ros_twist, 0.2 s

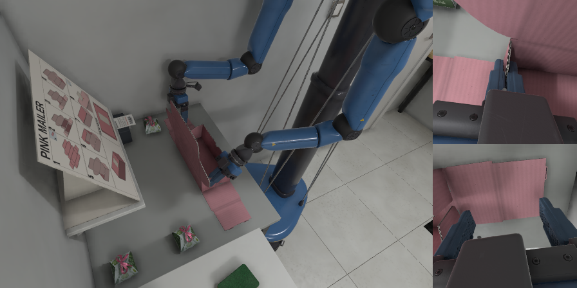R 470 -258 82, 2 3 -100, 7 -100 -3, 94. L 492 111 56, 76 0 -65, 1 -100 0, 7. Base. Camera 772 572 875, -35 -56 -75, -89 45 8

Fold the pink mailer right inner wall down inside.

right_twist: {linear: {x: -0.005, y: -0.114, z: -0.164}, angular: {x: 0.10, y: 0.18, z: 0.19}}
right_gripper: {position: 0.094}
left_twist: {linear: {x: 0.000, y: 0.000, z: 0.000}, angular: {x: 0.00, y: 0.00, z: 0.00}}
left_gripper: {position: 0.000}
cmd_vel: {linear: {x: 0.000, y: 0.000}, angular: {z: 0.00}}
